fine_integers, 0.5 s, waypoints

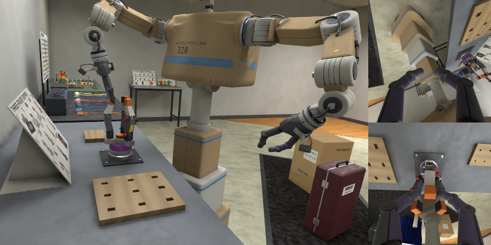R 406 -165 260, -26 11 -96, -46 -89 2, 44, tips 0 -30 146, 0 30 147. L 266 429 188, -19 -67 -72, 74 -57 34, 25, tips 0 21 146, 0 -20 147. Base. Camera 1002 649 422, -78 -58 -24, -61 79 8
40600,-16540,26008,-29807,7306,4276,4364,0,-3030,14624,0,2994,14674,26591,42881,18780,22772,9435,-6183,2476,0,2098,14637,0,-2037,14674,0,0,0

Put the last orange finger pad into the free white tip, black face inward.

36639,-16703,35219,-30327,8467,4204,4348,0,-3028,14629,0,2953,14704,26576,42888,18775,22757,9427,-6150,2557,0,2099,14636,0,-2034,14667,-7,-17,10
